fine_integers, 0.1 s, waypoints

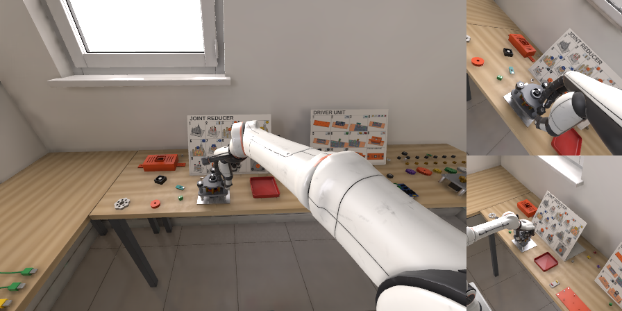R 553 162 113, 1 1 -100, 95 33 1, 34, tips 21 39 177, 34 95 178, 9 93 178, -14 57 93, -30 56 85. Base. Camera 29 152 586, 83 -4 -56, -5 -100 0
55307,16156,11341,18221,25533,181,3352,2102,3948,17654,3366,9527,17796,872,9334,17806,-1369,5655,9345,-3038,5562,8454,0,0,0

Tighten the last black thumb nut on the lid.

55149,16297,11176,18164,25610,106,2167,2111,4559,17654,3394,8736,17790,871,8556,17806,-1372,5651,9292,-3020,5533,8405,-17,29,6
